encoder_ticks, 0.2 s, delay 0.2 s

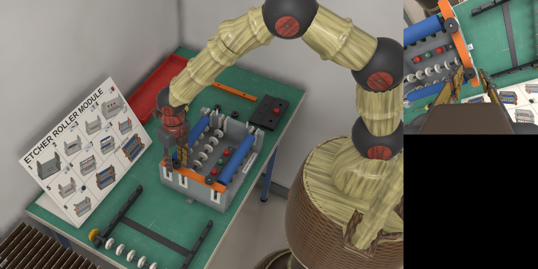R joints -15 17 37 92 0 34 -146, 553 144 141, 0 -1 -100, 31 95 -1, 42. Torso joints 361. Base. Camera 95 818 1232, 31 -57 -76, -88 -48 0
1873,2238,2471,3091,2044,2439,387,42,361,0,0,2048

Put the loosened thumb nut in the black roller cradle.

1873,2237,2472,3092,2045,2437,926,42,361,0,0,2048
